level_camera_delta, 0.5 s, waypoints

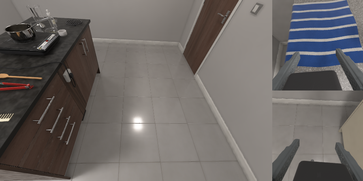R 278 515 -558, 64 77 -3, -5 0 -100, 80. L 638 452 -999, 4 73 -68, -100 0 -6, 80. Base. Camera 1453, 4 76 65, 100 -6 0

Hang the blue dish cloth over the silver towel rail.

R500544500 L500544500
